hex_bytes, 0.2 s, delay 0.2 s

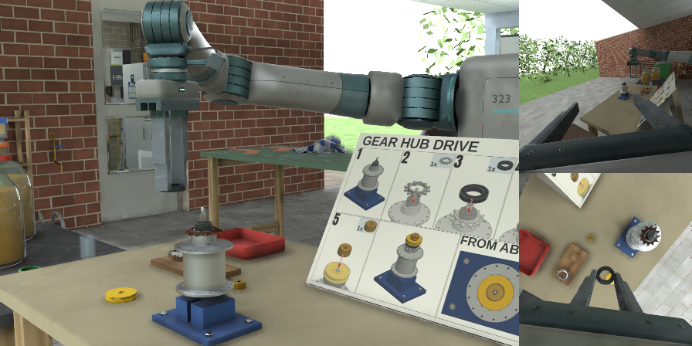R -149 136 993, 0 100 -1, -37 -1 -93, 42. L 550 31 535, -97 10 20, 20 -4 98, 128. Base. Camera 333, 0 12 99, 100 1 0

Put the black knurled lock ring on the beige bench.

7CF7DAA408048109C1BF5800800800800800800000800800800
